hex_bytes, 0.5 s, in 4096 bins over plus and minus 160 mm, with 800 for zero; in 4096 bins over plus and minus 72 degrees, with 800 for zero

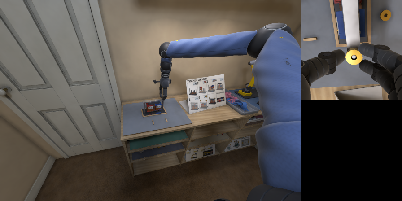R 103 469 691, 0 100 0, -7 0 100, 22, tips 0 -22 176, 15 20 177, -15 24 178. Camera 630, 0 59 81, 100 0 0

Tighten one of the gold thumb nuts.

7DB8087F4801803243D238007E07FB8008267FE8007E6800
